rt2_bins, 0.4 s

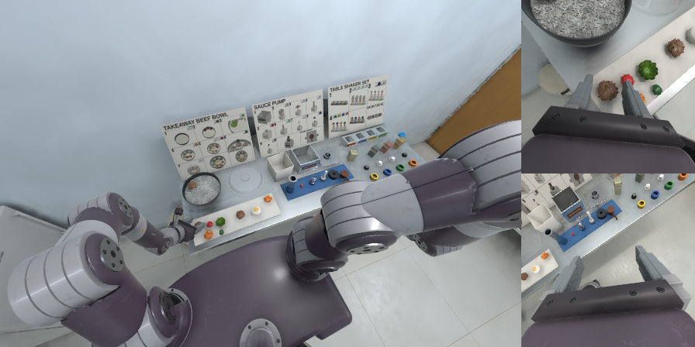R 102 -491 301, 58 -32 -75, -48 -88 1, 94. L 393 122 50, 44 -47 -77, -73 -68 0, 53. Base. Camera 6 -28 884, 52 -22 -83, -38 -92 0

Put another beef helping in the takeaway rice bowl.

0 128 128 128 128 128 128 0 127 127 114 128 128 128 111 128 128 128
